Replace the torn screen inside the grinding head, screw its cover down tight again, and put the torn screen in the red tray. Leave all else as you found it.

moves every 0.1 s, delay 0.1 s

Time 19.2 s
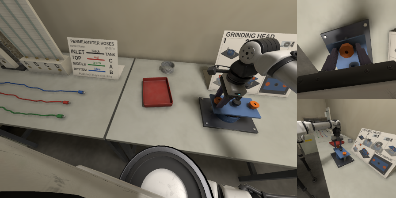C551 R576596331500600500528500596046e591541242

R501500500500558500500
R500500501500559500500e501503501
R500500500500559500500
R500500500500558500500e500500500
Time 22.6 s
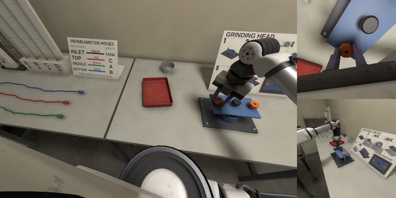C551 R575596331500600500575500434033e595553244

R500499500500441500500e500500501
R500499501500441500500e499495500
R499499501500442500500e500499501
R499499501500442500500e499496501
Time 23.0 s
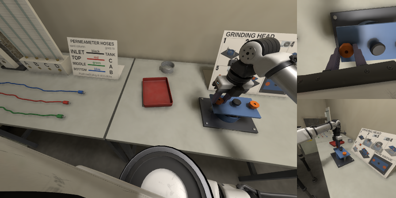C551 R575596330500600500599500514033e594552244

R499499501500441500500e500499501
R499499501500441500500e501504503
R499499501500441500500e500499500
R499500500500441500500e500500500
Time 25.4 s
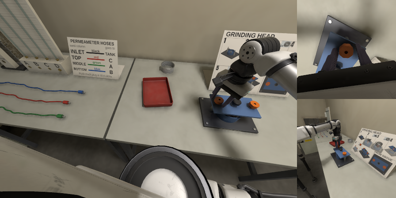C551 R576596331500600500455500589047e593548243

R500500500500559500500e493480497
R500500500500559500500e497492499
R500499500500558500500
R500500500500558500500e501503500
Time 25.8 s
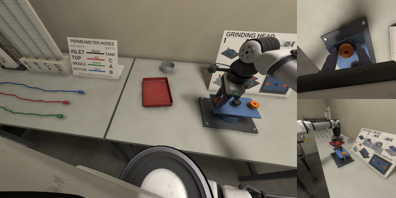C551 R576595331500600500538500593047e591541242

R500500500500559500500
R500500500500559500500e500500499
R500500499500559500500e501501499
R500501500500558500500e502504499
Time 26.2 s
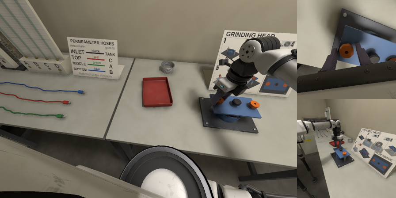C551 R575595331500600500595500532047e591540242

R500500500500558500500e501502500
R500500500500558500500
R500500500500559500500e500501500
R500500500500559500500
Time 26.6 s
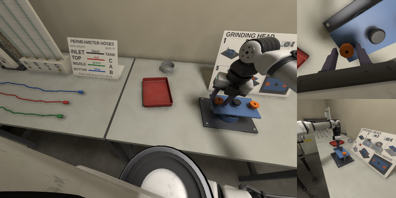C551 R575596331500600500587500451047e591541242

R500500501500558500500e501502500
R500499500500558500500
R499500500501559500500e501503500
R499500500500559500500
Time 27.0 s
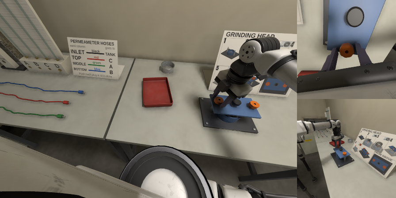C551 R575596331500600500520500402047e591540242

R499501500500557500500e501502500
R501500500500549500500e502505500
R501500500500538500460
R501500500500522500460
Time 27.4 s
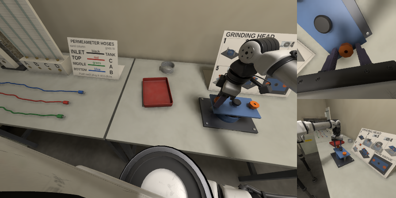C551 R575596332500600500443500418047e591541242

R500500500500508500460
hold
R500500500500500500462
hold
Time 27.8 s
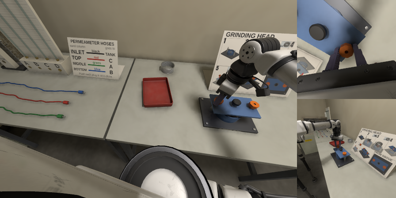C551 R575596332500600500428500430033e591541242

hold
hold
R500500500500485500500
R500500500500470500500
R500500500500456500500e505515502
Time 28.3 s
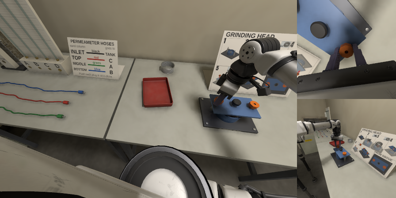C551 R575596332500600500439500421033e591542242

R500500500500447500500
R500500500500442500500e505517503
R500500500500441500500
R500500500500442500500
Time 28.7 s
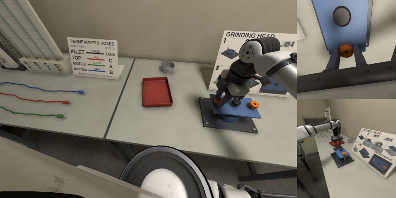C551 R575596331500600500511500401033e594548243

R500500500500442500500e501503500
R500500500500441500500e499496499
R500500500500441500500e501504500
R501500500500441500500e500500499
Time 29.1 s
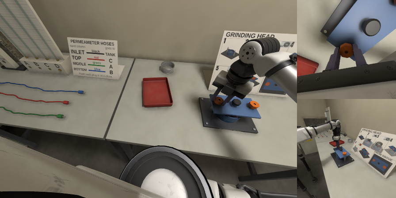C551 R575596331500600500588500452033e595553244

R501500500500441500500e500500499
R501500500500442500500e499497500
R501500500500442500500e499497499
R500500500500441500500e501504500
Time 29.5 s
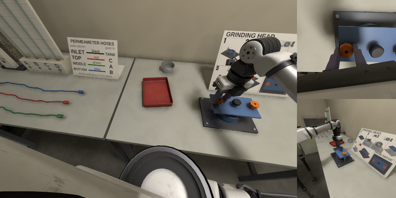C551 R576595330500600500594500534033e594552244

R500500500500441500500e500501501
R500500501500442500500e499496500
R500500501500442500500e501503501
R500499500500441500500e500499499
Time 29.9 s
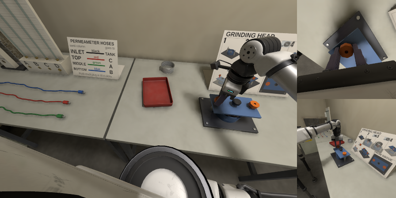C551 R576595331500600500546500589033e594552244

R500499500500441500500e500499500
R500499500500441500500e500499499
R500499500500441500500e499497500
R500499500500441500500e500501501
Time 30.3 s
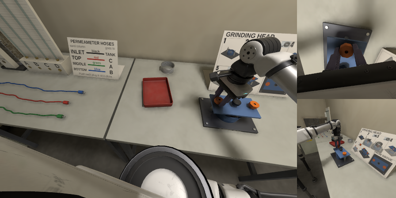C551 R576595331500600500463500593033e594552244

R500499500500443500500e500500501
R500499500500451500500e499495500
R500499500500462500514
R500499500500478500513
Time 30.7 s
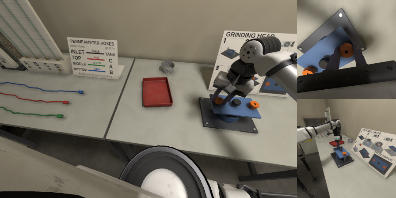C551 R576595332500600500409500542033e594552244

hold
hold
hold
hold
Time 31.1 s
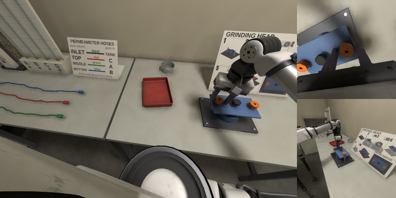C551 R576595332500600500405500530046e595553244

R500500500500502500500
R500500500500514500500e498492498
R499501500500529500500
R499501500500543500500e496485497
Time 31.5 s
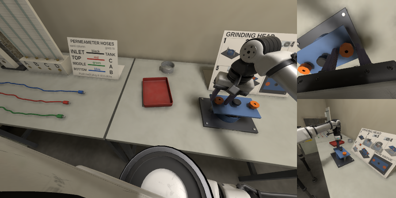C551 R576595332500600500410500543046e594552244

R500500500500553500500
R500500499500558500500e494481497
R500500500500559500500e493479497
R500500500500558500500
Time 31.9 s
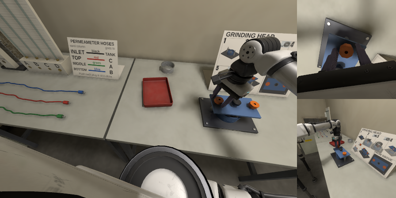C551 R576595331500600500465500594046e592545243

R500500500500558500500e498495499
R501500499500559500500
R501500499500559500500e501504500
R500500500500558500500
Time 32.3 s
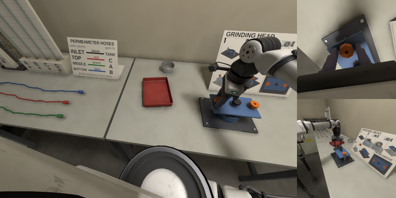C551 R576595331500600500548500588046e591540242

R500500501500558500500e502504501
R500499500500559500500
R500499500500559500500e500499500
R500500499500558500500e499498500
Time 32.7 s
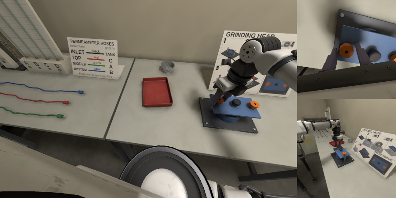C551 R575595330500600500598500522046e591541242

R500500500500558500500e501503500
R500500500500559500500e500501500
R500500500500559500500
R500500500500558500500e500500500
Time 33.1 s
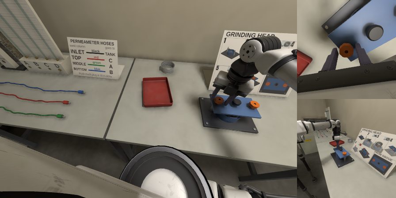C551 R575595331500600500581500441046e591541242

R499500500500558500500e502504500
R499500501501559500500e502505500
R500500501500559500500
R500500500500558500500e501502500
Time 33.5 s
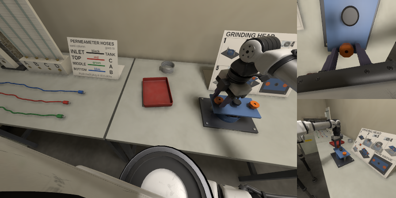C551 R575595331501600500509500400046e591541242

R500500500500557500500
R500501500501549500500
R501500500500538500460
R500500500500522500460
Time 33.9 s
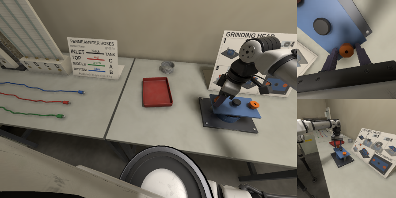C551 R575595332500600500434500425046e590538242

R501500500500508500460
hold
hold
R500500500500500500464
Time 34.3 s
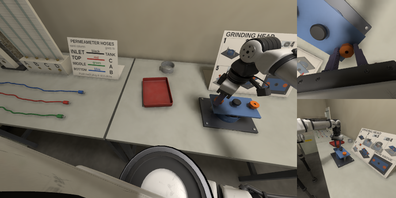C551 R575595331500600500429500430033e590538242

hold
hold
R500500500500486500500e501503500
R499500500500470500500
R499500500500455500500e506515502
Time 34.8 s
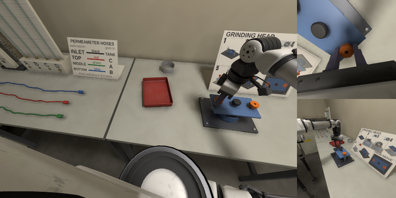C551 R575595331500600500438500421033e590538242

R499500500500447500500
R499499500500443500500e507520502
R499499500500441500500
R499499500500441500500e505518503
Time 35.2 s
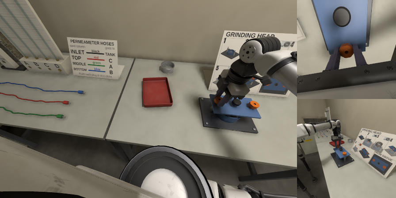C551 R575595331501600500510500401033e593546243

R500499500500441501500
R500499500500441500500e502508502
R500500500500442500500e500499499
R500500500500442500500e500500501
